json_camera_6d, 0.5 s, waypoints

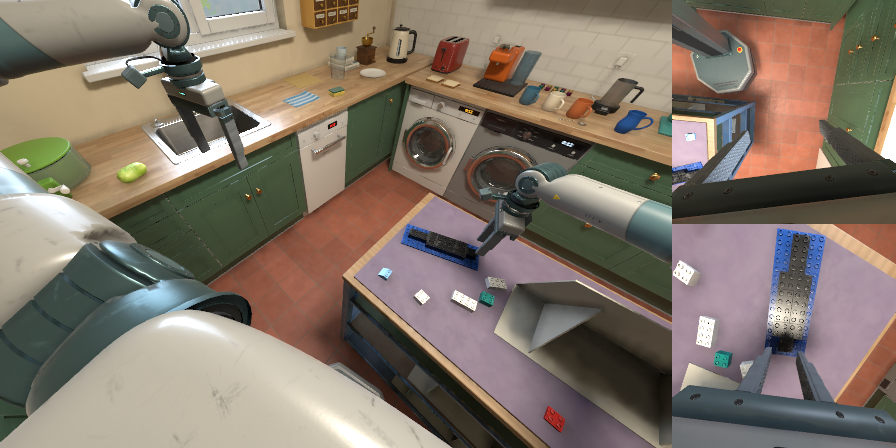R 460 66 705, 0 63 77, 44 -70 57, 45. L -289 -176 570, 0 63 77, -86 -39 32, 128. Base. Camera 1535, 0 -63 -78
{"right": {"position": [0.460, 0.066, 0.705], "rotation": [-0.900, -0.339, 0.274, 0.436, -0.695, 0.571], "gripper": 0.045}, "left": {"position": [-0.289, -0.176, 0.570], "rotation": [-0.509, 0.666, -0.545, -0.860, -0.394, 0.323], "gripper": 0.128}, "base": [0.000, 0.000, 0.000]}

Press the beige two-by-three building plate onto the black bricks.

{"right": {"position": [0.409, 0.029, 0.736], "rotation": [-0.928, -0.291, 0.231, 0.371, -0.719, 0.588], "gripper": 0.045}, "left": {"position": [-0.289, -0.176, 0.570], "rotation": [-0.509, 0.667, -0.544, -0.861, -0.395, 0.322], "gripper": 0.128}, "base": [-0.005, -0.015, -0.062]}
